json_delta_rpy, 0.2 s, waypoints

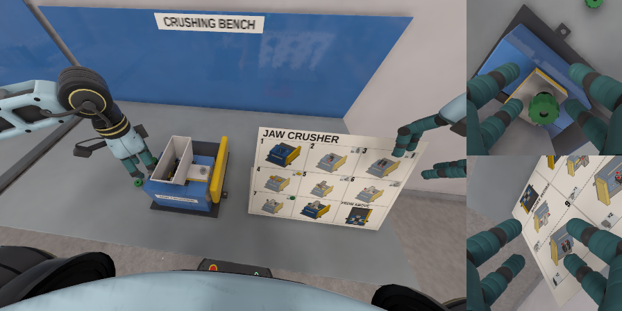R 331 -332 314, 0 -1 -100, 87 49 0, 36, tips 19 -26 131, 19 26 131, -19 26 131, -19 -26 131. L 352 280 184, 1 0 -100, 79 62 1, 40, tips 19 28 131, 19 -28 131, -19 -28 131, -19 28 131. Camera 126 6 551, 60 5 -79, 9 -100 0

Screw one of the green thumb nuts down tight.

{"right": {"position": {"x": 0.0, "y": 0.2, "z": 0.1}, "thumb": {"thumb_x": 0.0, "thumb_y": 0.0, "thumb_z": 0.7}, "index": {"index_x": 0.0, "index_y": -0.1, "index_z": 0.0}, "middle": {"middle_x": 0.0, "middle_y": 0.3, "middle_z": 0.1}, "ring": {"ring_x": 0.0, "ring_y": 0.5, "ring_z": 0.2}}, "left": {"position": {"x": -0.2, "y": 0.0, "z": 0.1}, "rotation": {"roll": 0.0, "pitch": 0.1, "yaw": 0.2}, "grip": 0.34, "thumb": {"thumb_x": 0.0, "thumb_y": -2.5, "thumb_z": 0.0}, "index": {"index_x": 0.0, "index_y": 2.5, "index_z": 0.0}, "middle": {"middle_x": 0.0, "middle_y": 2.5, "middle_z": 0.0}, "ring": {"ring_x": 0.0, "ring_y": -1.9, "ring_z": 0.0}}}
